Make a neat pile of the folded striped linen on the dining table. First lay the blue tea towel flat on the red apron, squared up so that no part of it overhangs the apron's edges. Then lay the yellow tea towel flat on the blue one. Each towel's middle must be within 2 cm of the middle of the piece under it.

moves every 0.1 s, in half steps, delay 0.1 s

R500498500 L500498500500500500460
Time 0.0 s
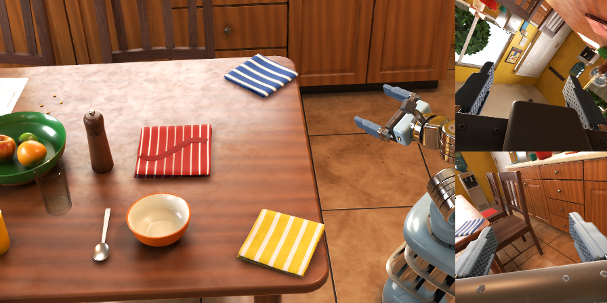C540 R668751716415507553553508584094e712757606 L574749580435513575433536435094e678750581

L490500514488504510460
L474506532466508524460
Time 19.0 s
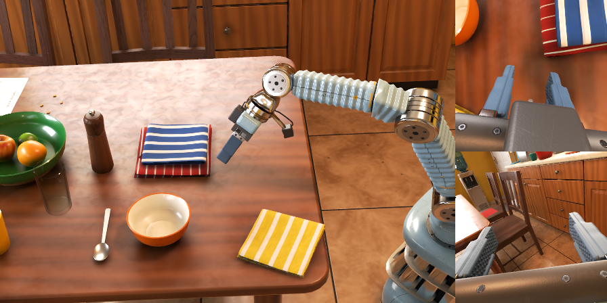C540 R668752716415507553553508584094e712757606 L491783572445582482508527596044e600747567

L532502428556428502500
L534502430556428500500
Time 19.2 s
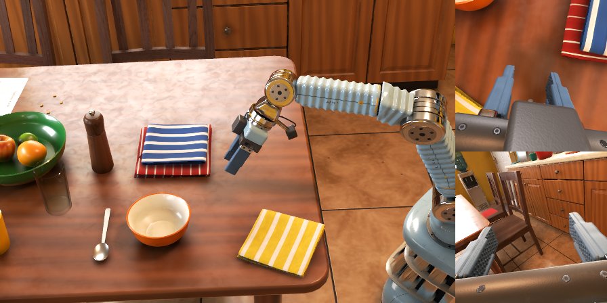C540 R668752716415507553553508584094e712757606 L494783565449584485482506598044e602747565

L536504432556428498500
L538506432554426496500
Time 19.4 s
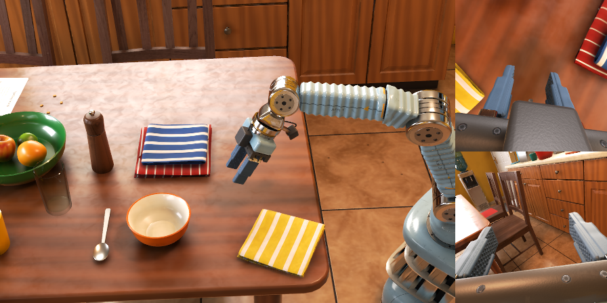C540 R668751716415507553553508584094e712757606 L497784557452587490458487590044e604747564

L538510434550426494500
L538514434548426492500
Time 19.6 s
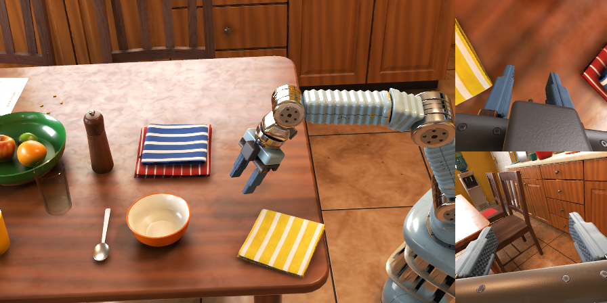C540 R668751716415507553553508584094e712757606 L501785551456590494436473572044e605747563

L532516442540434492500
L526514456528448492500
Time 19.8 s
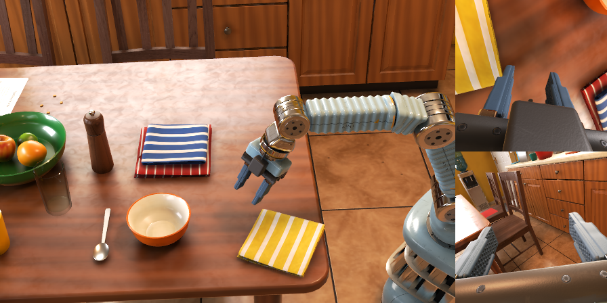C540 R668751716415507553553508584094e712757606 L504787544459591498420466549044e605747562

L514510476516470496500
hold
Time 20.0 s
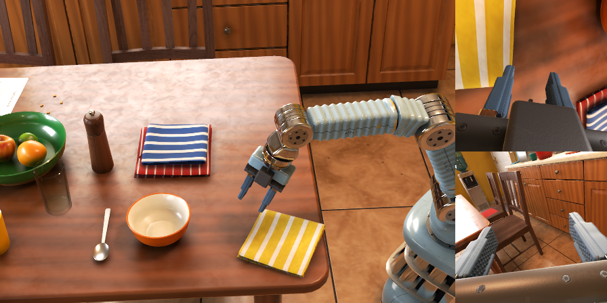C540 R668751716415507553553508584094e712757606 L506789541461592499414464536044e605747561

L502498500500500500500
hold
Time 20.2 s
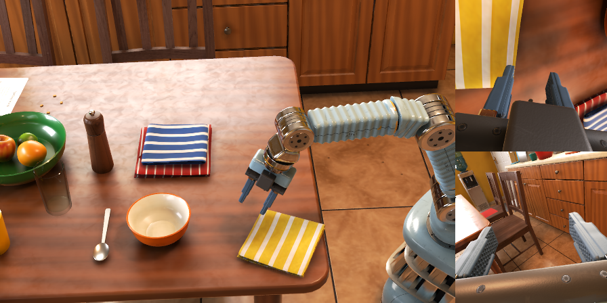C540 R668751716415507553553508584094e712757606 L506789541461592499414464536044e605747561

hold
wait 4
L484498492498500498500
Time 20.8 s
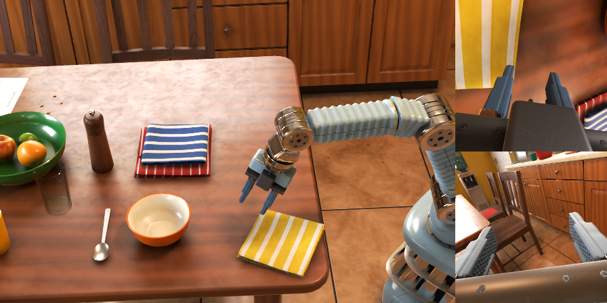C540 R668751716415507553553508584094e712757606 L506789541462592499414465536044e605747561

L464500484498498496500
L444504474498498494500
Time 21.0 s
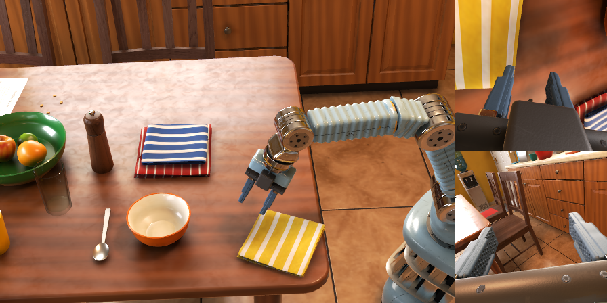C540 R668751716415507553553508584094e712757606 L504789540462593498414466537044e600749561

L442508472498498494500
L460524478498500496500
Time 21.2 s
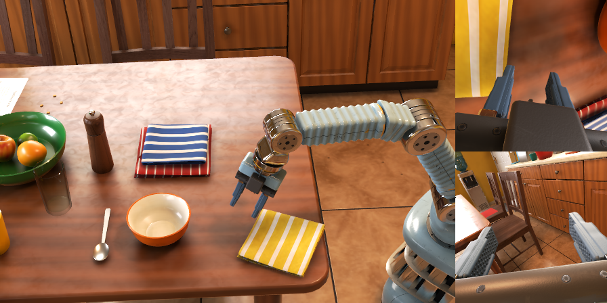C540 R668751716415507553553508584094e712757606 L498790537465594498412468536044e591754561

L488536484
L520526486
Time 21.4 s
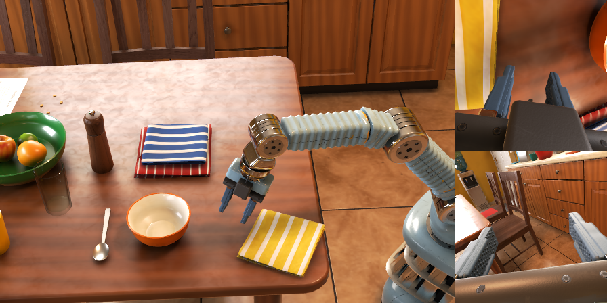C540 R668751716415507553553508584094e712757606 L494793535466594497412470536044e589756561

L542508482
L554496478
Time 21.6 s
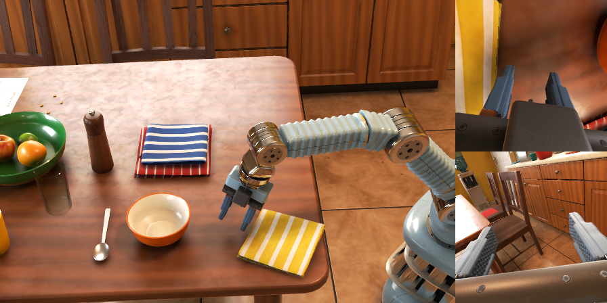C540 R668751716415507553553508584094e712757606 L497796534466594497412469536044e593753560

L558496476
L558498478
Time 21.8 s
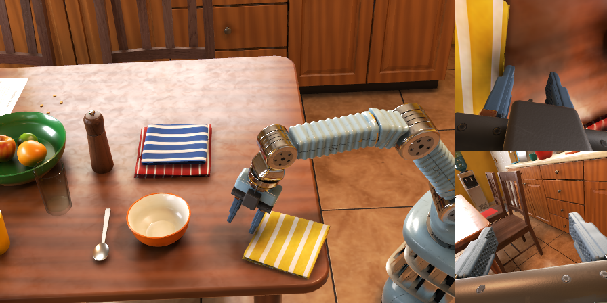C540 R668751716415507553553508584094e712757606 L502796531466594497412469536044e598750560

L556496478
L548496482
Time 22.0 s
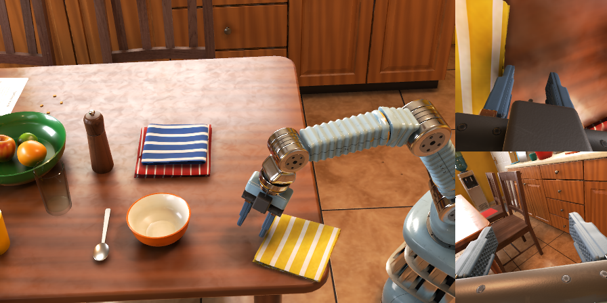C540 R668751716415507553553508584094e712757606 L508796529466594497412469536044e604748560

L538492486
L520470492
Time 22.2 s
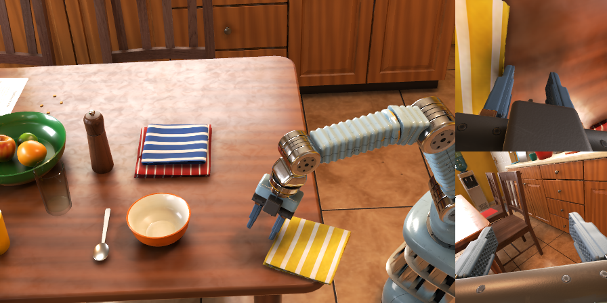C540 R668751716415507553553508584094e712757606 L512796527466594497412469536044e607747560

L510448496500498502500
L532448486500498514500
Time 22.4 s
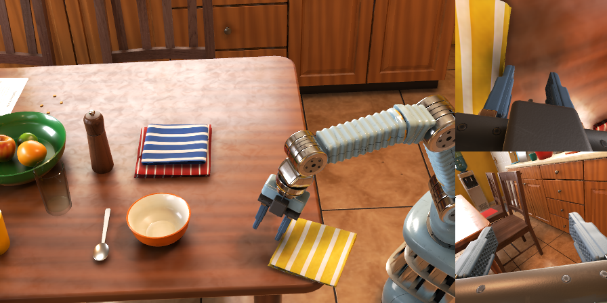C540 R668751716415507553553508584094e712757606 L514793526466594497412469536044e607747560

L568462472502496526500
L592476460506496536500e626468516
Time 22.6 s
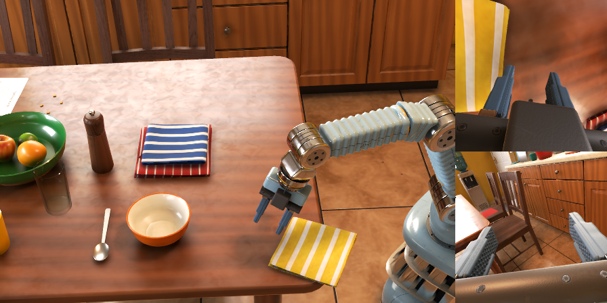C540 R668751716415507553553508584094e712757606 L518788525460592497414464535044e617744560

L592486462508496538500
L592492460508496538500
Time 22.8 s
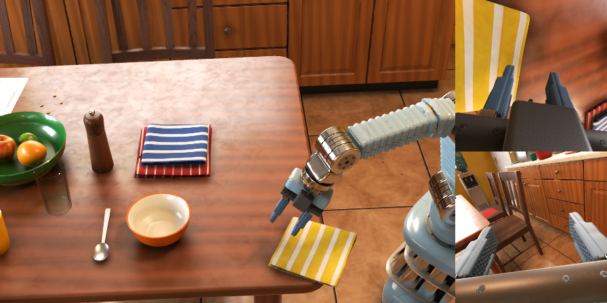C540 R668751716415507553553508584094e712757606 L527786521448586498419452533044e630741562

L590494462510496536500
L588496462512496536500
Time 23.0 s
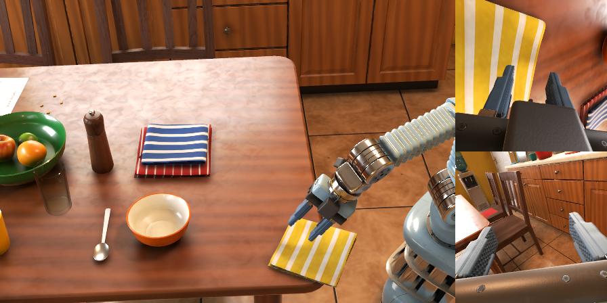C540 R668751716415507553553508584094e712757606 L537786517437578500426440530044e642741563

L580498468512498536500
L572502472512498534500
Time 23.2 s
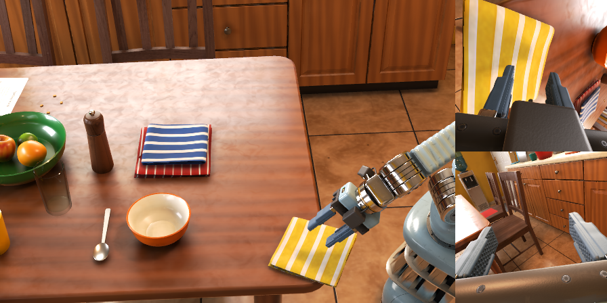C540 R668751716415507553553508584094e712757606 L545786513428569502434430527044e653743561

L566506474514500534500
L556510478514500536500
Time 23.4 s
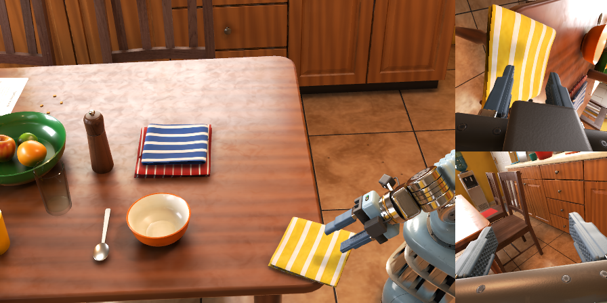C540 R668751716415507553553508584094e712757606 L553787510420559504443421523044e663747558

L544516484514500536500
L532522488514500536500
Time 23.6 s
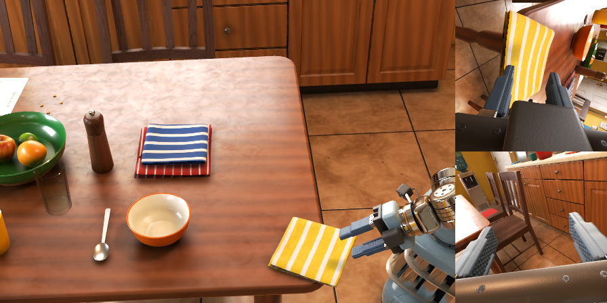C540 R668751716415507553553508584094e712757606 L558788508412548507454413519044e672753553

L520526494514500534500
L510530498514500534500
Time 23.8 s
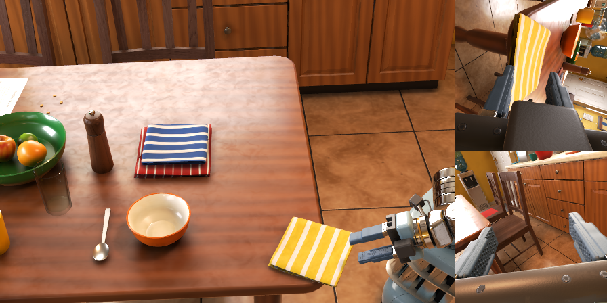C540 R668751716415507553553508584094e712757606 L561791506407536510466407514044e680761547

L504530502514500534500
L490526506514500534500
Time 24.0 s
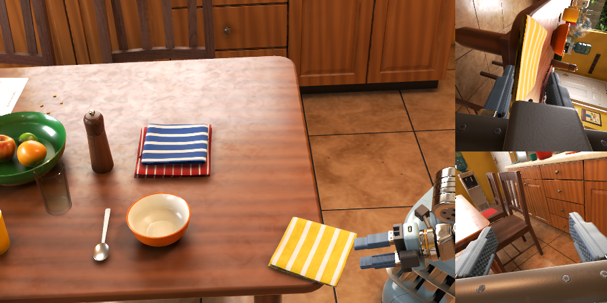C540 R668751716415507553553508584094e712757606 L562794506403524511477403510044e687772540

L478520510514502532500
L462512518510502524500
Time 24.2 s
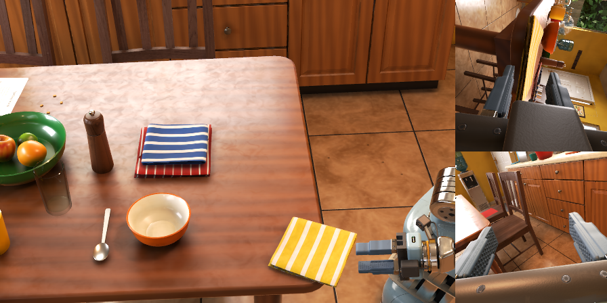C540 R668751716415507553553508584094e712757606 L560797507401511512489401505044e690784532

L454504522506502514500
L458494520
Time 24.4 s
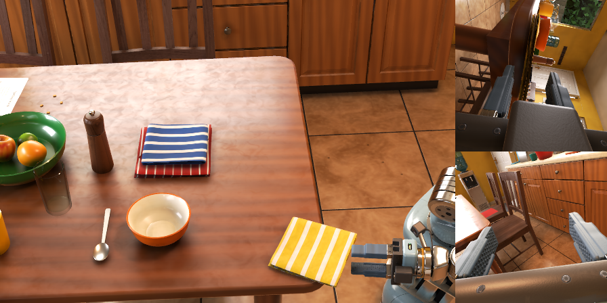C540 R668751716415507553553508584094e712757606 L556798508401503513497400502044e689792525

L472490512
L488492508
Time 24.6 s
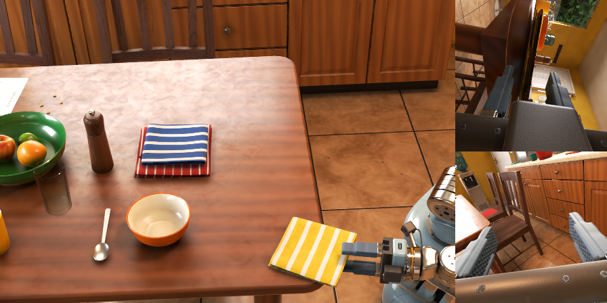C540 R668751716415507553553508584094e712757606 L552798510401502514498400501044e687792523

L496496504
L500496502
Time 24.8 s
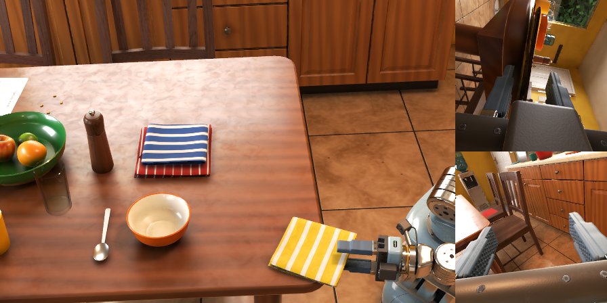C540 R668751716415507553553508584094e712757606 L551798511401502514498400501044e686792523

hold
hold
L500496502500500500460
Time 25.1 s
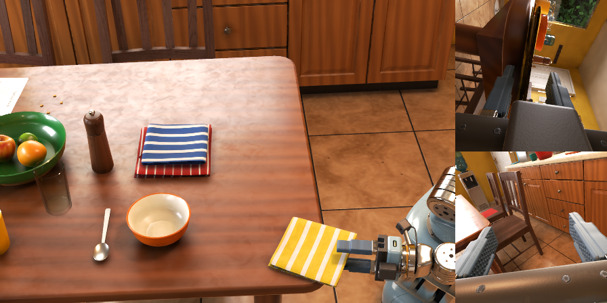C540 R668751716415507553553508584094e712757606 L551798511401502514498400501044e686792523

L500496502500500500460
L500498500500500500460
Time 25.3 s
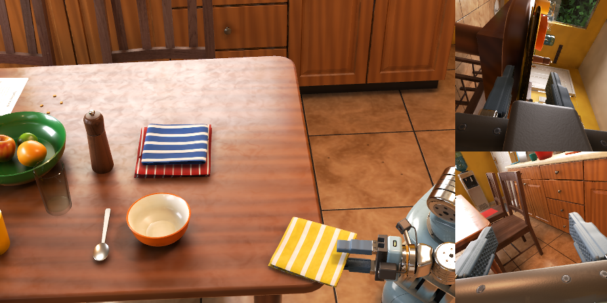C540 R668751716415507553553508584094e712757606 L551798511401502514498400501030e686792523

L500498500500500500470
hold
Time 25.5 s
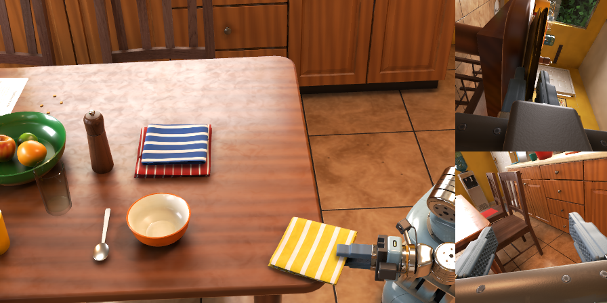C540 R668751716415507553553508584094e712757606 L551798511401502514498400501017e686792523

hold
L500484502500498500500
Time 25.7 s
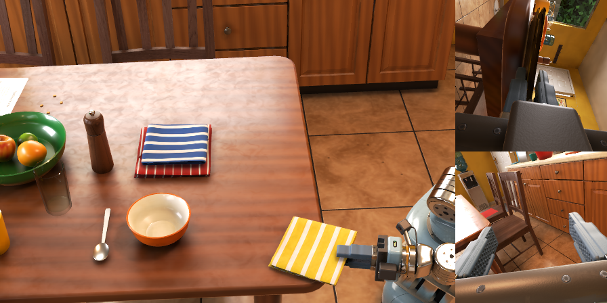C540 R668751716415507553553508584094e712757606 L551798510401502514498400501012e686792523

L500460502498496498500
L498434502498492496500
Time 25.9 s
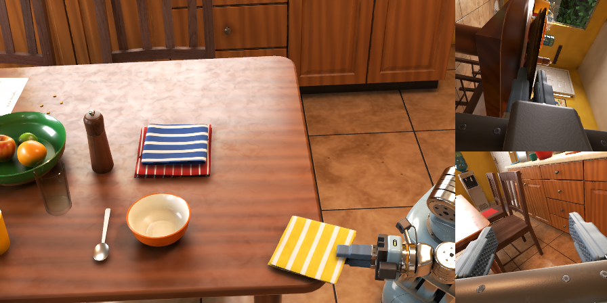C540 R668751716415507553553508584094e712757606 L551795510401502512498400501010e686790524

L496412506498488494500
L484410522498486494500
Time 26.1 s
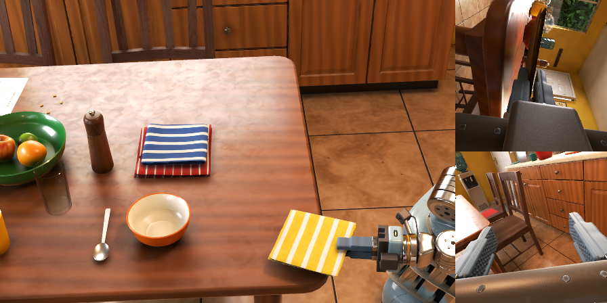C540 R668751716415507553553508584094e712757606 L551786511400505508495400501010e685781529

L468420546498486494500
L452440568498486494500
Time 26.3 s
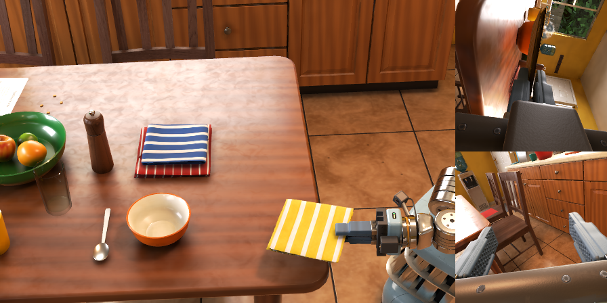C540 R668751716415507553553508584094e712757606 L548778515400507503493400502010e683772535

L444458580498488496500
L440472586498490496500
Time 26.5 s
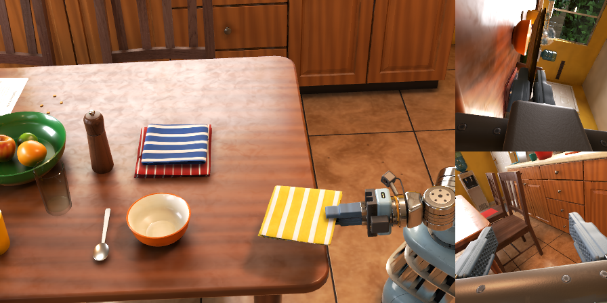C540 R668751716415507553553508584094e712757606 L542774522400510498490400502010e679767537

L438478590498490496500
L438484590498490494500
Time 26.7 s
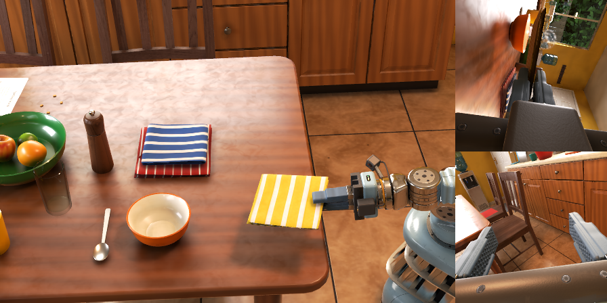C540 R668751716415507553553508584094e712757606 L535772531401512495488401502010e673762538

L436486590498492496500
L434488588498492496500
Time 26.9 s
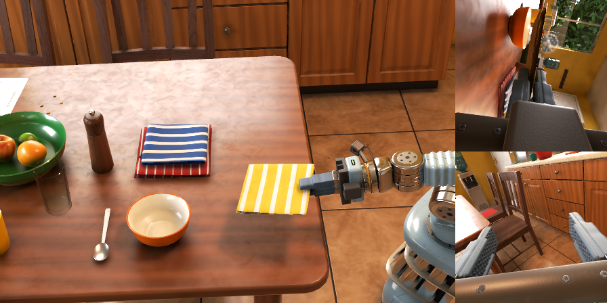C540 R668751716415507553553508584094e712757606 L529771540401514491486401502010e666757539

L432488588500492496500
L432490586500492496500
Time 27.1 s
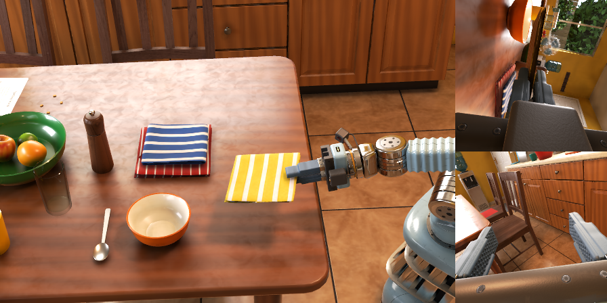C540 R668751716415507553553508584094e712757606 L522770549402515488484401502010e657752542

L432490582500494498500
L432490580498494498500
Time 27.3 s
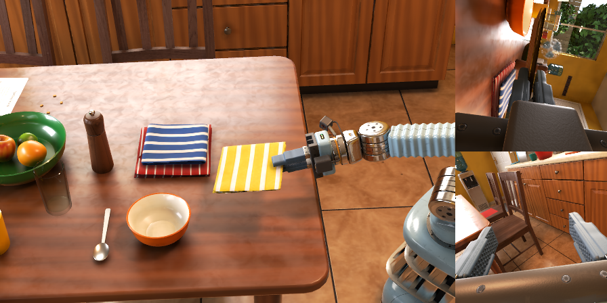C540 R668751716415507553553508584094e712757606 L514769557402517486483401501010e648748546

L430490580498492498500
L430492576498492498500
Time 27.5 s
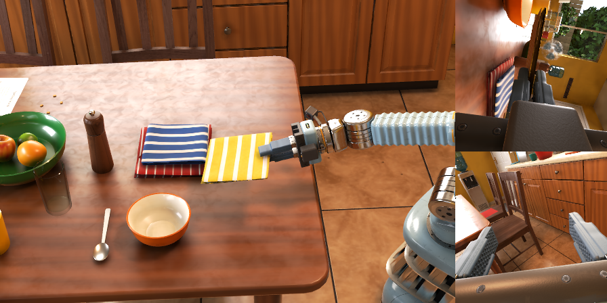C540 R668751716415507553553508584094e712757606 L507769566403518483482402502010e638745550

L430494576500494498500
L430494574500494498500
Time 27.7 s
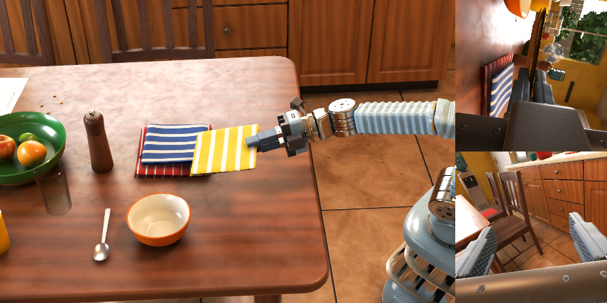C540 R668751716415507553553508584094e712757606 L500769573404519480480402501010e629744555

L430494572500494500500
L432494568498494500500
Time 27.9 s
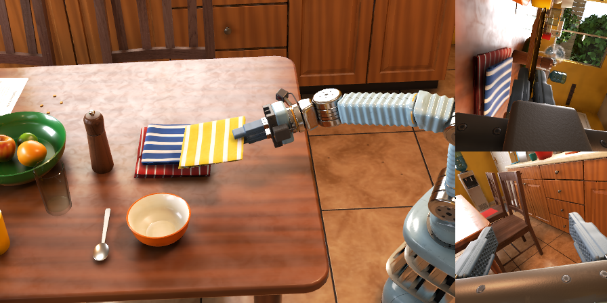C540 R668751716415507553553508584094e712757606 L492769580405520478480402501010e619743559

L432496570498494500500
L436500566500494498500
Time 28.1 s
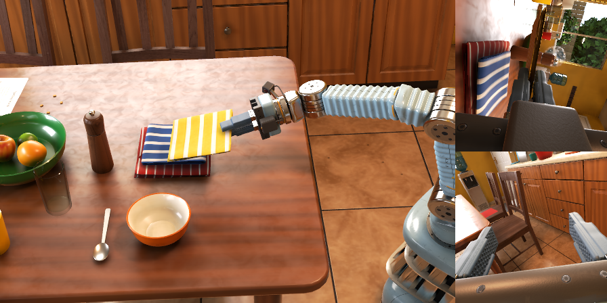C540 R668752716415507553553508584094e712757606 L485769587405520475479402501010e610744565

L436504564500496498500
L440508560500496500500
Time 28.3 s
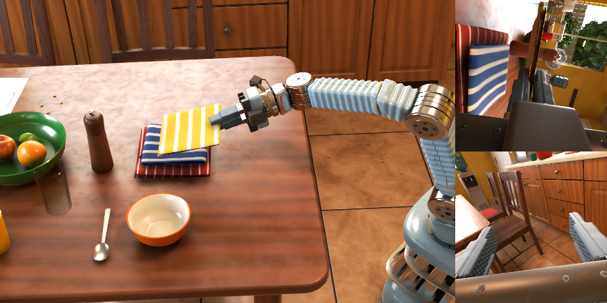C540 R668752716415507553553508584094e712757606 L478769594406522474477403500010e602746570

L448516554500496500500
L462528540
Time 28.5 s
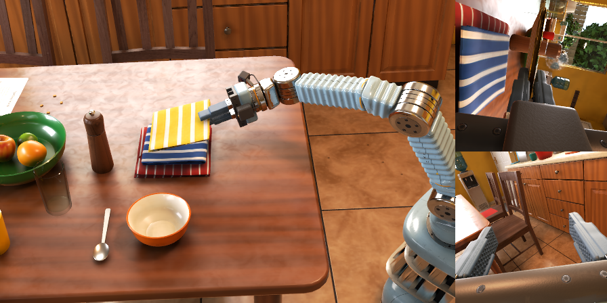C540 R668752716415507553553508584094e712757606 L472771600407522472477403500010e595748576

L480542522
L494542506500500502500
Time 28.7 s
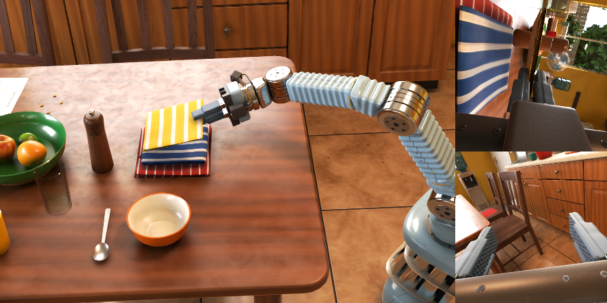C540 R668752716415507553553508584094e712757606 L469776602407522472477403499010e592750578

L502534500
L502520498
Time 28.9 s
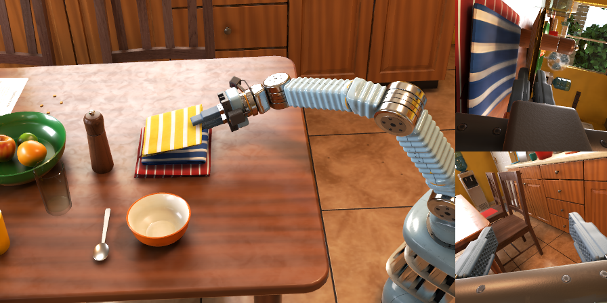C540 R668751716415507553553508584094e712757606 L469780603407522472477403499010e591751579

hold
hold
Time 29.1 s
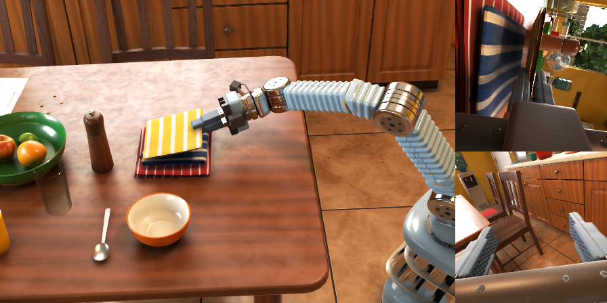C540 R668751716415507553553508584094e712757606 L469781602407522472477403499010e590751579

hold
hold
hold
L504494500
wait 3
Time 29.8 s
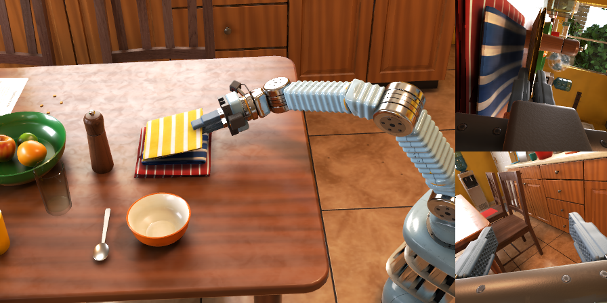C540 R668752716415507553553508584094e712757606 L469781602407522472477403499010e591751579

L502496500500500500534
hold
